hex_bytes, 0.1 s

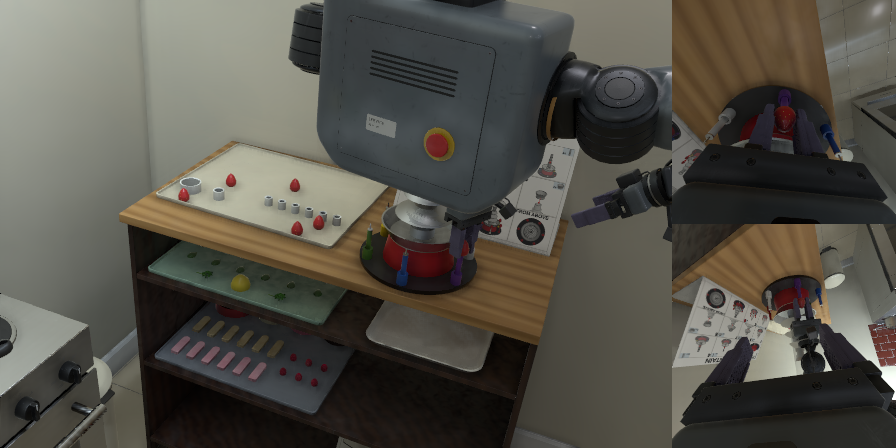R 542 592 1178, -58 64 50, -65 0 -76, 94. L 332 758 1284, 0 100 1, -80 0 -60, 29. Base. Camera 861, 4 49 87, 100 -7 0

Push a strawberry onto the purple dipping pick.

8008008008008008000007FC7FD7E8800800800C08800800800
